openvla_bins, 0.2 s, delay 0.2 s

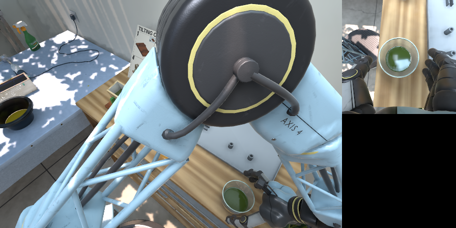R 242 281 635, -40 25 88, 63 -62 46, 139, tips 0 -82 176, 30 81 178, 0 80 178, -30 80 178. Base. Camera 756, -4 -63 -78

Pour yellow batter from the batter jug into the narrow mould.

131 125 119 128 128 128 234 128 128 128 128 128 128 128 128 128 128 128 128 128 128 128
